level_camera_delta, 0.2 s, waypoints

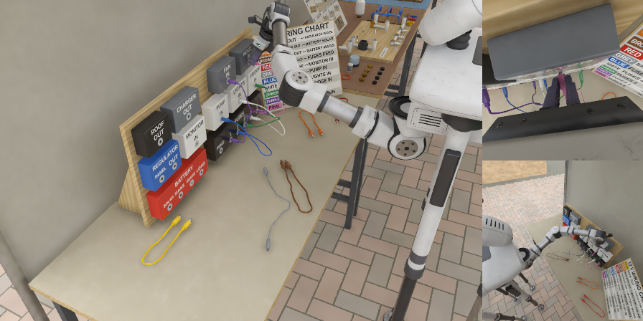R 18 729 1576, -40 89 21, 46 0 89, 12. Base. Camera 1051, -3 61 79, 100 4 0

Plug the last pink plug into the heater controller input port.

R495501503501500501488 B500500500
